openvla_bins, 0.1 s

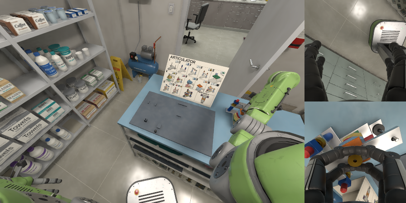R 593 65 697, 0 64 77, -78 49 -40, 0, tips 18 -4 130, 18 3 131, -18 4 131, -18 -4 131. L -485 377 472, 0 64 77, 98 -13 11, 126, tips 18 74 147, 18 -74 147, -18 -74 147, -18 74 147. Base. Head -10 50. Camera 690, 0 -64 -77

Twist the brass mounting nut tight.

128 128 128 128 155 160 0 128 127 129 128 130 130 128 130 129 128 126 130 128 128 128 128 128 128 255 128 128 128 128 128 128 128 128 128 128 128 128 128 128 128 128 128
